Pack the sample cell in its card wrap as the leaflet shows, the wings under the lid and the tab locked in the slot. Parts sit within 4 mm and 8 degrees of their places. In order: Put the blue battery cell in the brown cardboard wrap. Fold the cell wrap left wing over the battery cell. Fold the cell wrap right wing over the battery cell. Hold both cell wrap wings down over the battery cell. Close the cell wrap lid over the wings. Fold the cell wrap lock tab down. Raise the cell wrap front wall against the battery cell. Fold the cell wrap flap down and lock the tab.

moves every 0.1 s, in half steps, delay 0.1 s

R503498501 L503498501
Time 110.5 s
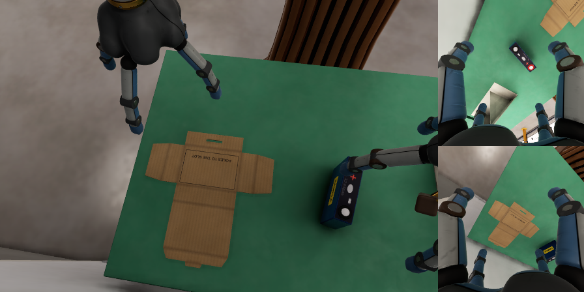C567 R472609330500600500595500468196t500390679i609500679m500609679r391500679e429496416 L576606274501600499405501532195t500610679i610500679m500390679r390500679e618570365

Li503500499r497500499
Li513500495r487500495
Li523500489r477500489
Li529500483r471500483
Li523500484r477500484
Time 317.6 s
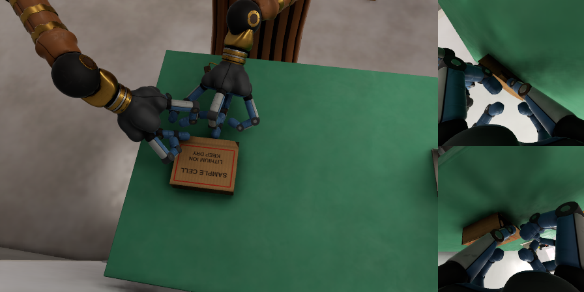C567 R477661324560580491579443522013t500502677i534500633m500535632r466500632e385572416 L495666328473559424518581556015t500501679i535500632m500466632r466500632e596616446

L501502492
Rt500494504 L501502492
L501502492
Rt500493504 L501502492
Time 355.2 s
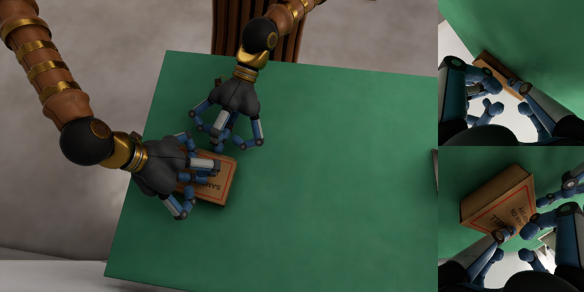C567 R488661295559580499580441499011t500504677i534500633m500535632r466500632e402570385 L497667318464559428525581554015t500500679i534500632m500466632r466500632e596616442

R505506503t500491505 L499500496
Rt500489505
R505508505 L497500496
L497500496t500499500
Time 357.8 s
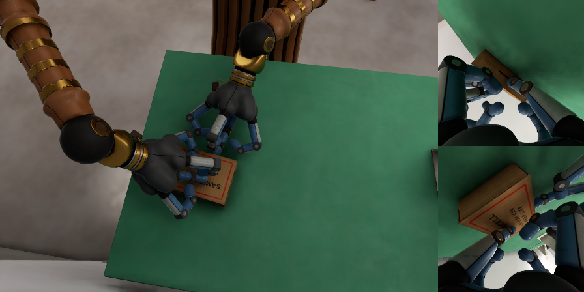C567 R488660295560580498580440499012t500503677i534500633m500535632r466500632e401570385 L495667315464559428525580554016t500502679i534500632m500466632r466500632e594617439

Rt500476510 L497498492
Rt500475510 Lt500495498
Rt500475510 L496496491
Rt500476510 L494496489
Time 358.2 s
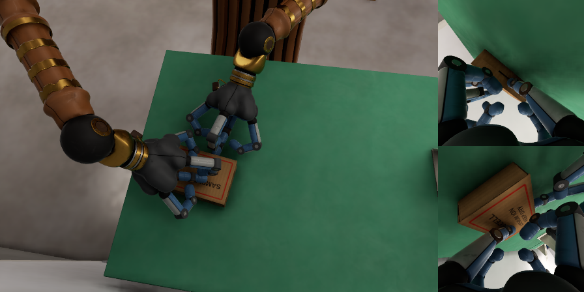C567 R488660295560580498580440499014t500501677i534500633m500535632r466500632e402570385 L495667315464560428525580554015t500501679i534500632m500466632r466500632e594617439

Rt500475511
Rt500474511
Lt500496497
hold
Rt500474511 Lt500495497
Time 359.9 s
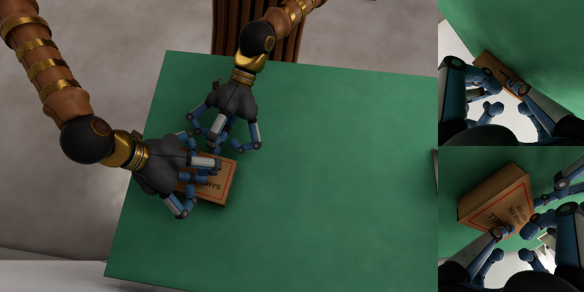C567 R488660295560580499580440499016t500500678i534500633m500535632r466500632e402570385 L495667315464559428525581554014t500499679i534500632m500466632r466500632e595617439

Rt500483508 L502496502
Rt500485507 L503496504
Rt500486507 Lt500496497
Rt500487507 L505498503
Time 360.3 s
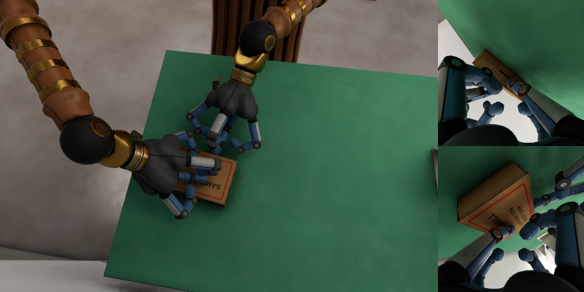C567 R488660295560580499580440499015t500501678i534500633m500535632r466500632e402570385 L495667316464559428525581554014t500500679i534500632m500466632r466500632e595617439

R503508506 L505498505
hold
Rt500484507 L502496502
Lt500496498
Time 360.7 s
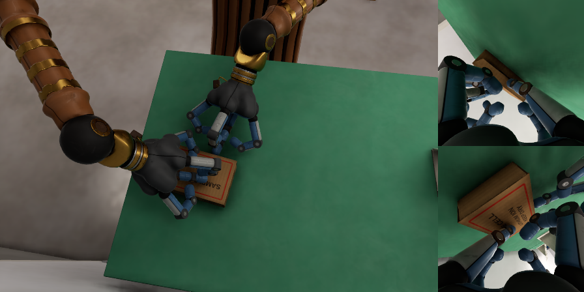C567 R488660295560580498580440499013t500502678i534500633m500535632r466500632e401570385 L496667316463559428525581554014t500500678i534500632m500466632r466500632e595617440

Rt500484507
hold
hold
R503502504 L502498500
R503498504
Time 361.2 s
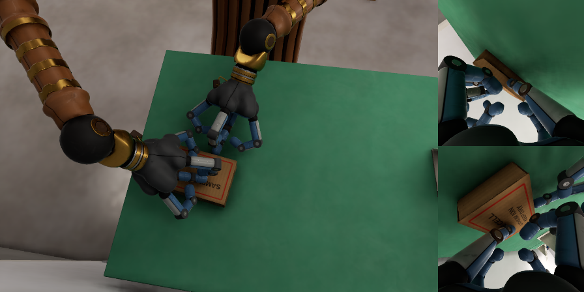C567 R488660295560580498580440499015t500501678i534500633m500535632r466500632e401570385 L496667317463559428525581554014t500500679i534500632m500466632r466500632e595617440

R503496504
R501494504
R498492500t500489505e497490492
R495492497t500491504 Lt500497498
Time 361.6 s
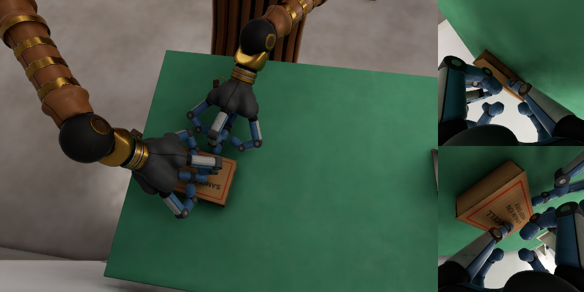C567 R489658295560580499580440499021t500494681i534500633m500535632r466500632e401569385 L496667317463559428525581554014t500499678i534500632m500466632r466500632e595617440

R494490487
R494488479
R496492476 Lt500498499
R495494474t500506498
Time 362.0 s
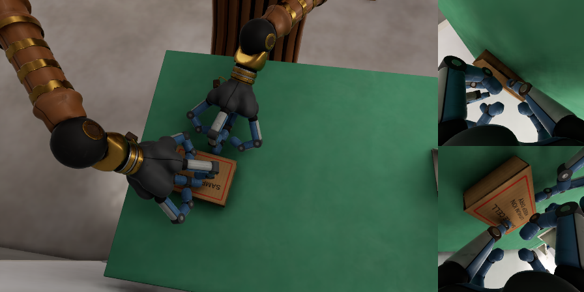C567 R487656292559581499581441498028t500487685i534500633m500535632r466500632e401567383 L496667317464559428525581554013t500499678i534500632m500466632r466500632e595617440

R493498473t500511495
R493502471t500511495 Lt500499500
R493504473t500507496
R494504477e518494478
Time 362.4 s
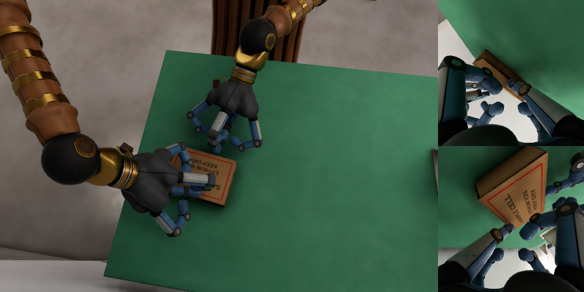C567 R485656285559580499580441499017t500498680i534500633m500535632r466500632e404567379 L496666317464559428525581554013t500499678i534500632m500466632r466500632e595617440

R497506484e515496483
R498508490e512500490
R499512494e513504492 Lt500500499
R499514496
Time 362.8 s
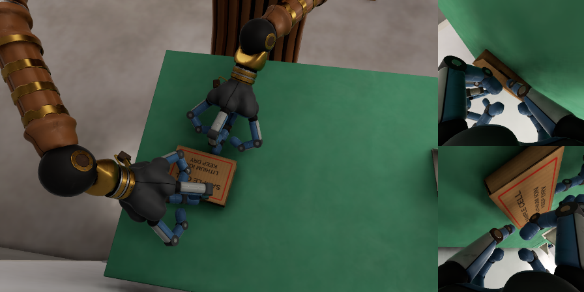C567 R484658282559580499580441499015t500500678i534500633m500535632r466500632e407566375 L496666317463559428525581554013t500498678i534500632m500466632r466500632e595617440

R500514500 Lt500501500
R502510502
R505508503
R505506503
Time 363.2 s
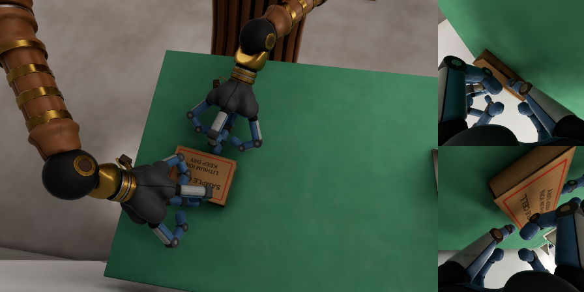C567 R484661281559580499580441499015t500500678i534500633m500535632r466500632e409568375 L496666316463559428525581554014t500499678i534500632m500466632r466500632e595617440

R503504506 Lt500501501
R503502508
hold
hold
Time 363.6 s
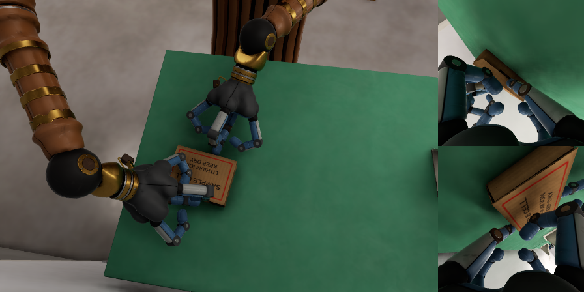C567 R484662282559581499581441499015t500500678i534500633m500535632r466500632e409568375 L496666316463559428525581554014t500500679i534500632m500466632r466500632e595617440

hold
R503498504
R503496506
R503498508
R505498507 L502502500
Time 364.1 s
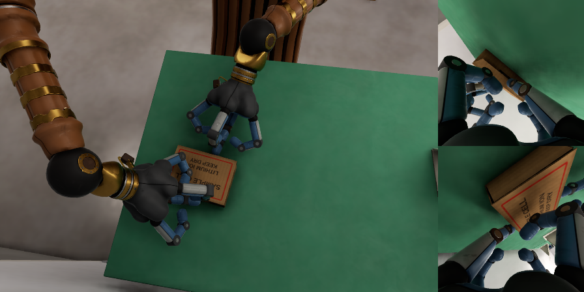C567 R484662282559581499581441498015t500500679i534500633m500535632r466500632e409568376 L496666316463559428525581554014t500500679i534500632m500466632r466500632e595617440

R505498507t500500501
R503500508 Lt500501500
R504500509 L500500500
R506500509t500501500 L500502500
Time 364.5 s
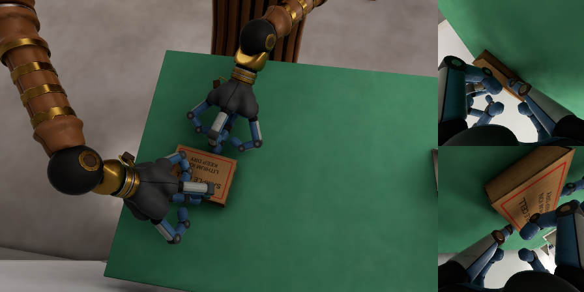C567 R484662283559581499581441499015t500500679i534500633m500535632r466500632e408569376 L496667316463559428525581554014t500500679i534500632m500466632r466500632e595617441

R506500509t500499500
R506502511
R508500513 L500500500
R508500513t500498500 L500502500
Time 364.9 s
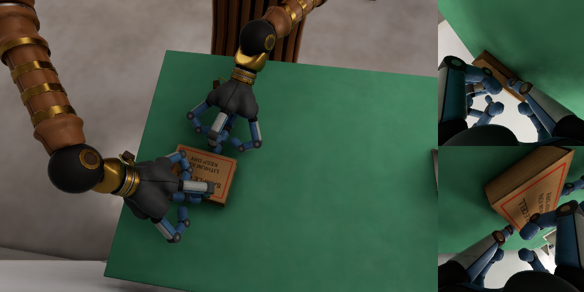C567 R484662284559581498581441498015t500501679i534500633m500535632r466500632e408569377 L496667316464559428525581554014t500500678i534500632m500466632r466500632e595617440

R506500513t500499500
R506500513 L500500500
hold
R506500511t500501500
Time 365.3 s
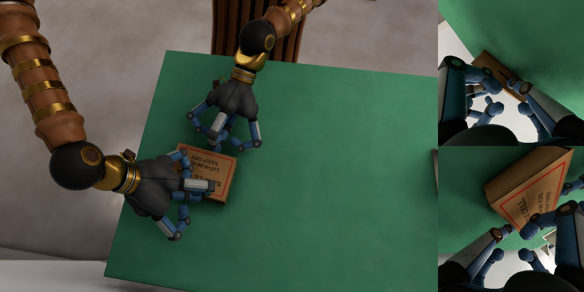C567 R485662285559581498581441499017t500499679i534500633m500535632r466500632e407569378 L495667317463559428525581554014t500500678i534500632m500466632r466500632e595617441

hold
R506502511
Rt500501499
Rt500501499 L502498498t500500501
hold
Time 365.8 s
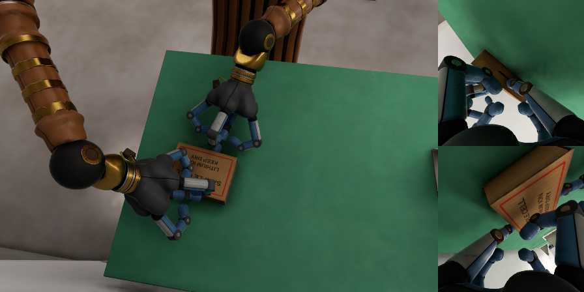C567 R485662285559581498581441499016t500499679i534500633m500535632r466500632e407569378 L495667317463559428525581554014t500500678i534500632m500466632r466500632e595617441

Rt500502499 L499496496t500501501
Lt500502501
L501496496t500502501
Lt500502501
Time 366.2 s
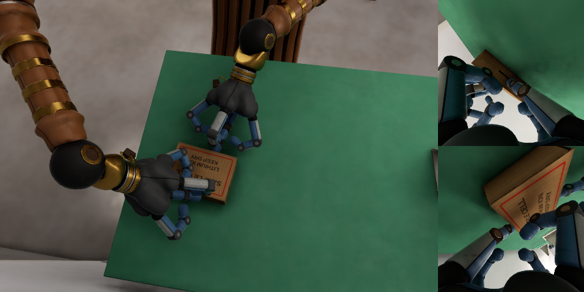C567 R485662285559581498581441499016t500499679i534500633m500535632r466500632e407569378 L495667317464559428525581554014t500500679i534500632m500466632r466500632e595617441

Rt500502499 Lt500502501
R508500511
L501498496
hold
Rt500503499
hold
L501498496
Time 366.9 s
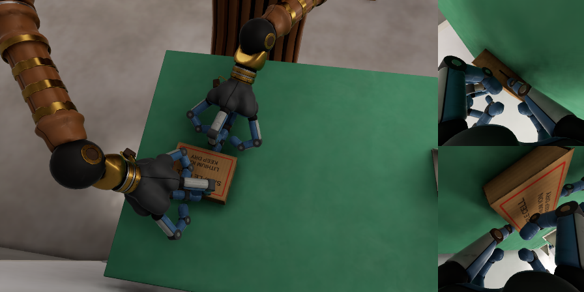C567 R485662285559581498581441499016t500499679i534500633m500535632r466500632e407569378 L495667317463559428525581554015t500501680i534500632m500466632r466500632e596617441

Rt500501499 L499496496
Rt500503498
Rt500501499
Rt500502498 L499496496
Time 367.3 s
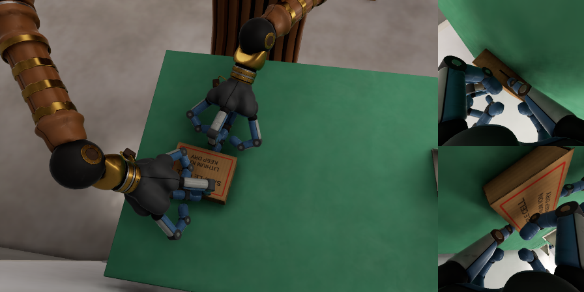C567 R485662285559581498581441499016t500500679i534500633m500535632r466500632e407569378 L495667317464559428525580554016t500502680i534500632m500466632r466500632e595617441

hold
Rt500503498 Lt500500499
Rt500504498 L499496494t500499499
Lt500498498
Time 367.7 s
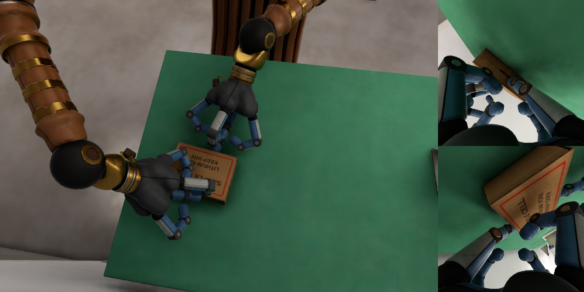C567 R485662285559581498581441499016t500499679i534500633m500535632r466500632e407569378 L495666317464559428525580554018t500503680i534500632m500466632r466500632e595617441

L501494496
hold
Lt500498499
Lt500497499
Rt500503499
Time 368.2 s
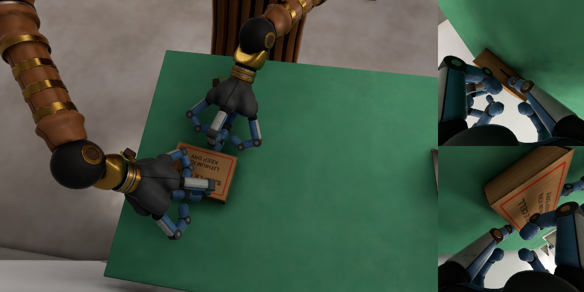C567 R485662285559581498581441499015t500500679i534500633m500535632r466500632e407569378 L495666317464560428525580554019t500504680i534500632m500466632r466500632e595617441

Lt500496498
Lt500494497
Lt500493497
L499496496t500493497
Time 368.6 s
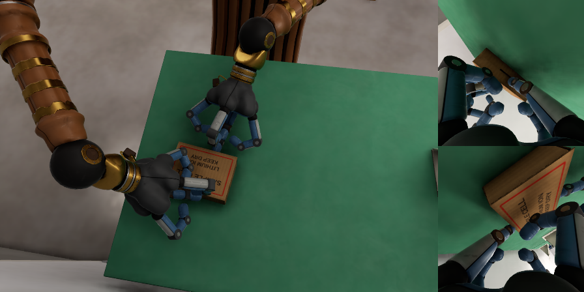C567 R485662285559581498581441499015t500500679i534500633m500535632r466500632e407569378 L495666317464560428525580554018t500503680i534500632m500466632r466500632e595617441

Rt500502499 Lt500492496
L499496496
Rt500501499 L501496496
Lt500493496
R506500509 Lt500493496
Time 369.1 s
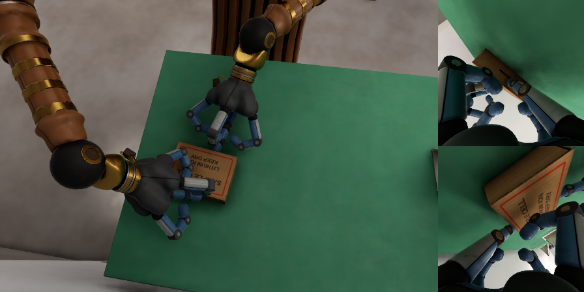C567 R485662285559581498581441499015t500500679i534500633m500535632r466500632e407569378 L495666317464560428525580554016t500501680i534500632m500466632r466500632e596617441

Rt500502499 L499494496
Lt500493496
L500494498
R505500507 Lt500493495
L502494500
hold
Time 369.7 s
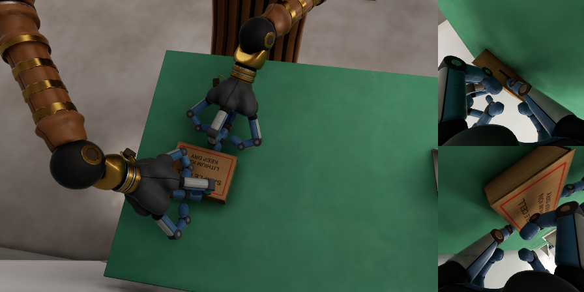C567 R485662285559581498581441499015t500500679i534500633m500535632r466500632e407569378 L495667317464560428525580554014t500500679i534500632m500466632r466500632e596617441

Rt500501499
L502492500t500493496
L502492502t500492496
L503494504
R505498503 L503494504t500492496
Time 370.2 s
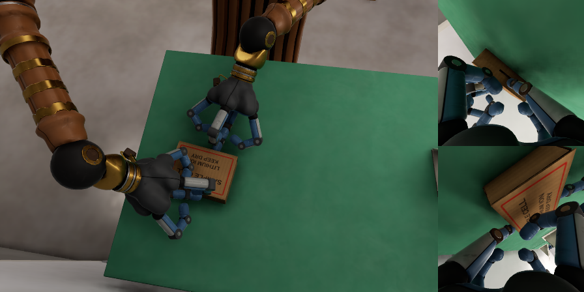C567 R485662285559581499581441499015t500500678i534500633m500535632r466500632e407569378 L496666318464560428525580554015t500500679i534500632m500466632r466500632e596617441

L503494504
hold
Lt500493495
Lt500493496
Lt500493495
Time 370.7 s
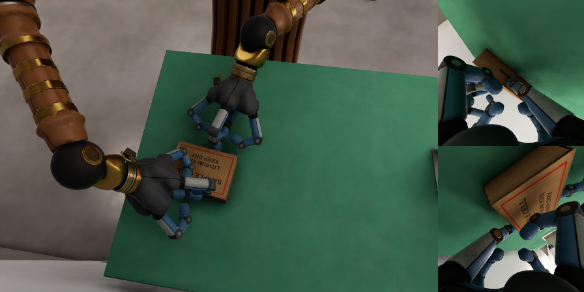C567 R485662285559581499581441499015t500500678i534500633m500535632r466500632e407569378 L496666318464559428525580554015t500500679i534500632m500466632r466500632e596617442

Rt500501500 Lt500492495
Rt500500501 L503496504
hold
Rt500499500 L505496505
Lt500491495
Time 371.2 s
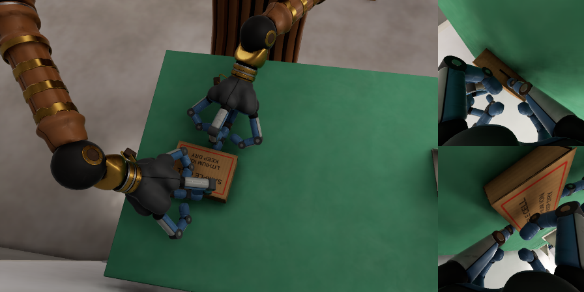C567 R485662285559581499581441499015t500500679i534500633m500535632r466500632e407569378 L496666318464559428525581554015t500501679i534500632m500466632r466500632e596617442

Rt500498501 L505498505
Rt500499500 Lt500491495
L503496506t500492495
hold
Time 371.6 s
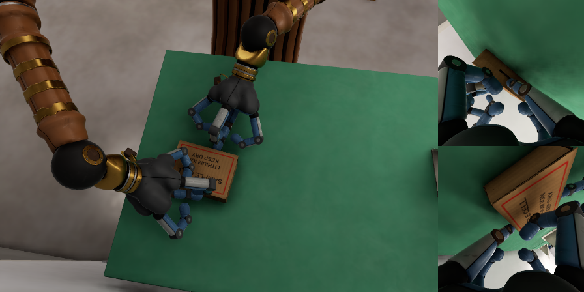C567 R485662285559581499581441499016t500499679i534500633m500535632r466500632e407569378 L496666319463559428525581554014t500500679i534500632m500466632r466500632e596617442

R502498502 L503496506
Rt500501500 L505496505
hold
Lt500505503
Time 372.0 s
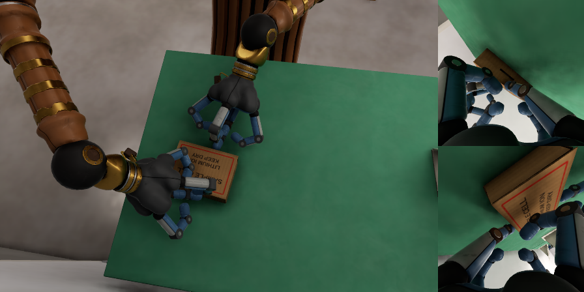C567 R485662285559581499581441499016t500499679i534500633m500535632r466500632e407569378 L496666319463559428525581554007t500493674i534500632m500466632r466500632e597616443

Lt500507504
Lt500507504
hold
R502496498
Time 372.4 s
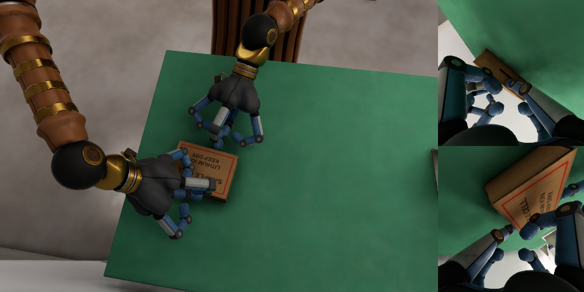C567 R485663285559581499581441499015t500500679i534500633m500535632r466500632e407570378 L497666319463559428525581554013t500499678i534500632m500466632r466500632e597616443

R499496494
R499494494
R499492494
R497490496e501490492
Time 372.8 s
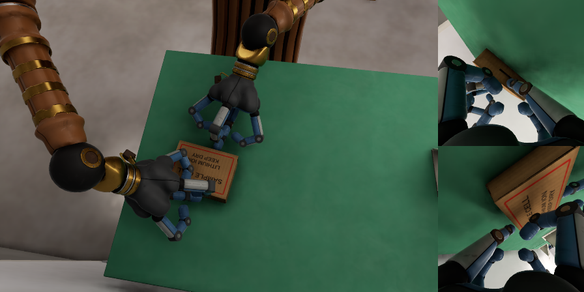C567 R485662284559581499581441499015t500500679i534500633m500535632r466500632e408569377 L497666319463559428525581554014t500500678i534500632m500466632r466500632e597616443

R498488500e497490494
R498484502e495492497
R497478505e492492499
R493470505e488488502
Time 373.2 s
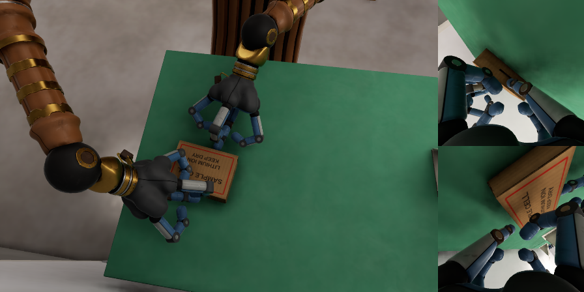C567 R484660284559581499581441498015t500500679i534500633m500535632r466500632e407567377 L497666319463559428525581554014t500500678i534500632m500466632r466500632e597616443

R489466506e485486505
R485464509e481486506
R484464511e479486508
R480464514
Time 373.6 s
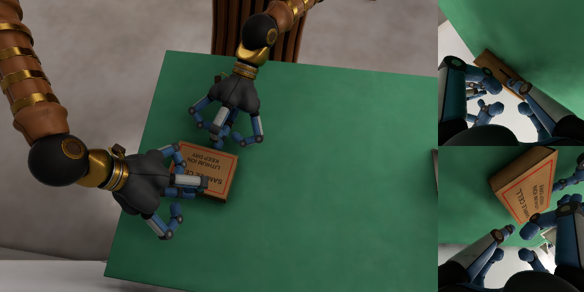C567 R481653285559581499581441499015t500500679i534500633m500535632r466500632e402564379 L497666319463559428525581554014t500500678i534500632m500466632r466500632e597616443

R477466518
R470466524
R467466530
R466470535e467486532
